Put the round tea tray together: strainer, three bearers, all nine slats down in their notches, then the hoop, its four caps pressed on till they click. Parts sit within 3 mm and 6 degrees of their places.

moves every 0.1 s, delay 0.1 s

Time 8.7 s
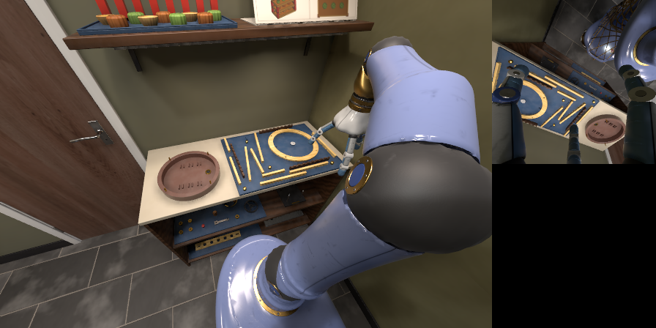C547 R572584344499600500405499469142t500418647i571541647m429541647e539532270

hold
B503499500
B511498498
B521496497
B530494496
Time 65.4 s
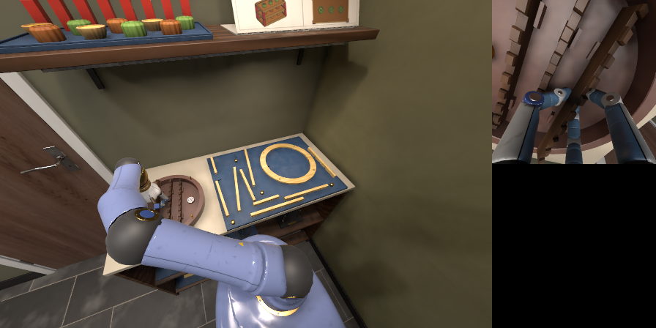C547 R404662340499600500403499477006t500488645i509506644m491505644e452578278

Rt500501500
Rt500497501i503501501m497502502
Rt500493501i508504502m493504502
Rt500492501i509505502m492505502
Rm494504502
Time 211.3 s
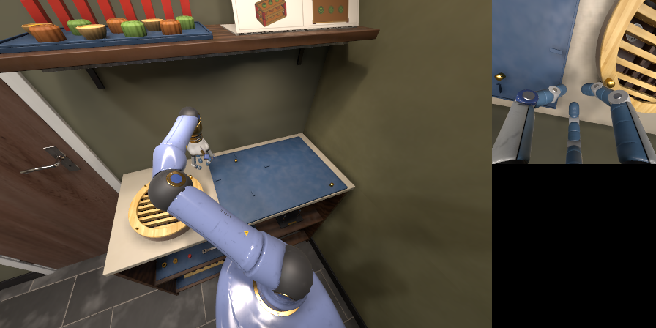C547 R455640388499600500400499494028t500478647i519511647m481511647e461579307

R546499532e519501531
R546502533e521504532
R546505533e522506533
R546510533e523510533
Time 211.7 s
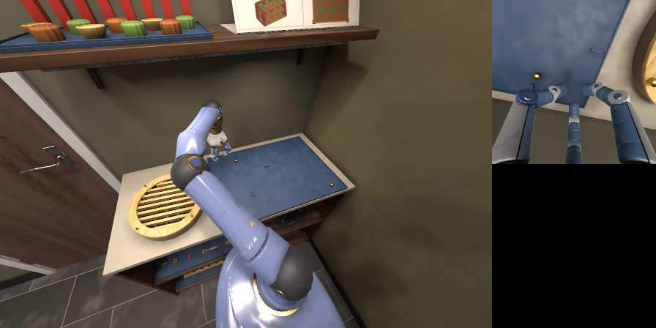C547 R474641402499600500400499494028t500478647i519511647m481511647e469580320

R542518530e522513531
R536525525e518516526
R522528515
R509526507
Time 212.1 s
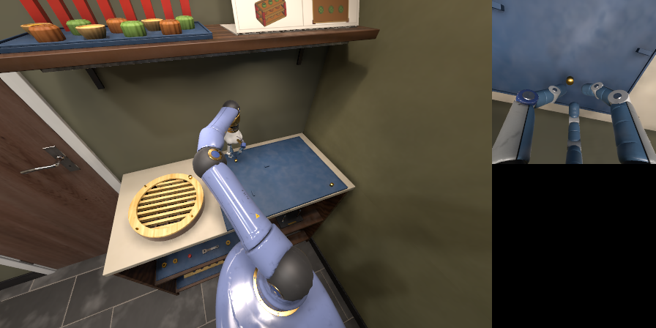C547 R488650412499600500400499494028t500478647i519511647m481511647e477587331

R501516501
hold
hold
R500500500
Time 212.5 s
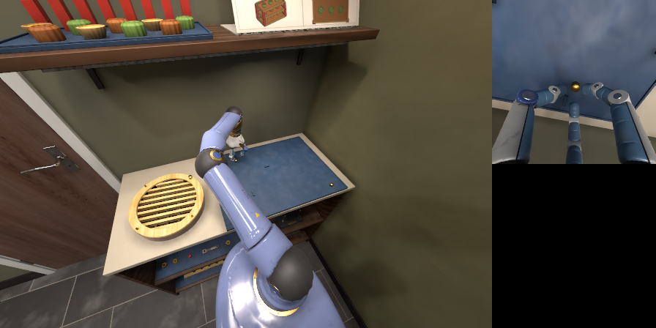C547 R489655412499600500400499494028t500478647i519511647m481511647e477588332

hold
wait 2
R499507500
R498513499499499499500
R499515499
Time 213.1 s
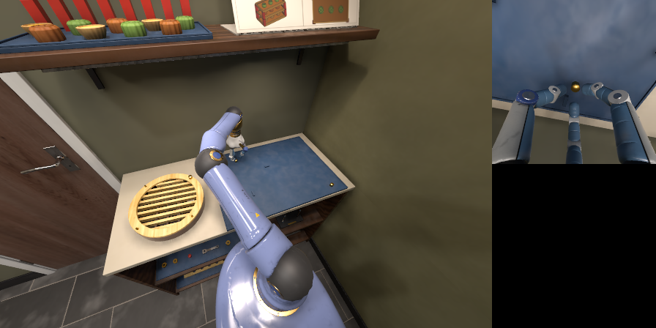C547 R488657413499600500400499494028t500478647i519511647m481511647e476590332

R500512500500500500500
R500507500
R500503500
hold
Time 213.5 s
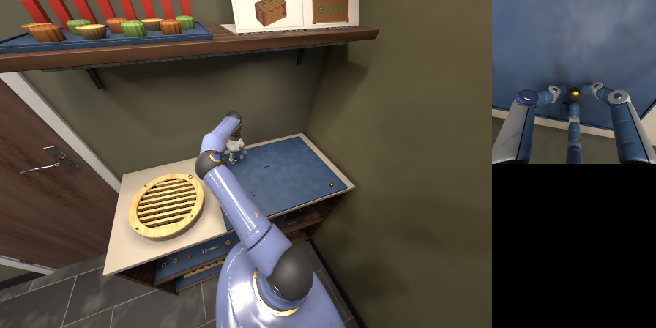C547 R488661412500600500400500493028t500478647i519511647m481511647e476591332

R500500500
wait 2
Rt500505500i496498500m505497500
hold
Rt500505500i496498500m505497500
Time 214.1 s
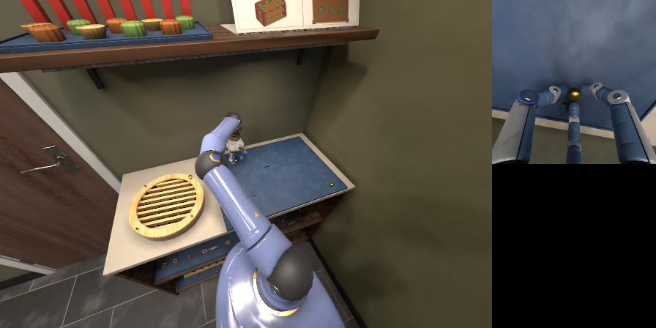C547 R488661412500600500400500493022t500482647i517510647m484510647e476591332

Rt500505500i495497500m505497500
Rt500505500m505497500
Rt500505500i495497500m505497500
Rt500502499i496498498m504498498
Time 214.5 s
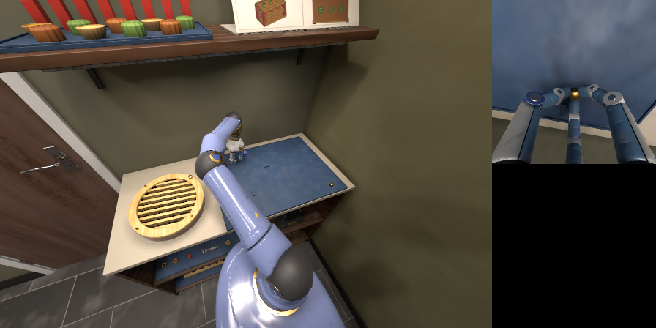C547 R488661412500600500400500493014t500486647i514508648m487507648e476591332

Rt500506496i491495495m509495494
Rt500510494i487492491m514492491
Rt500511494i486492491m514492491
hold
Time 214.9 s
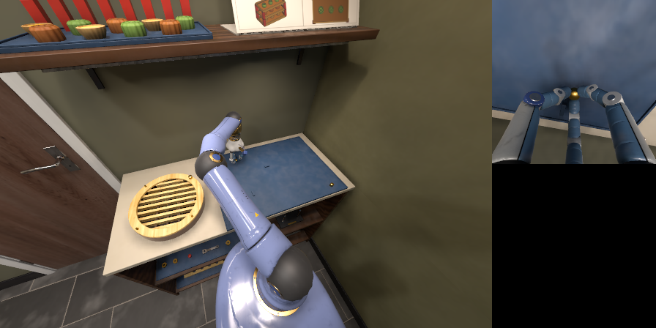C547 R488661412500600500400500493012t500486646i513507646m489507646e476591332

Ri487493493m513492492
hold
hold
R500492500
